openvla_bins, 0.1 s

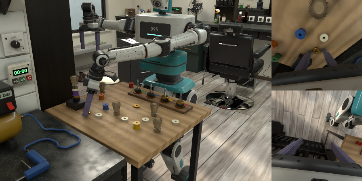R -296 -272 1653, 0 93 37, 80 23 -56, 128. L -232 93 1184, -31 89 33, 9 37 -92, 56. Base. Camera 542, 0 -93 -37

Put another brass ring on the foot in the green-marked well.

128 128 128 128 128 128 255 128 128 128 128 128 128 31 128 128 128
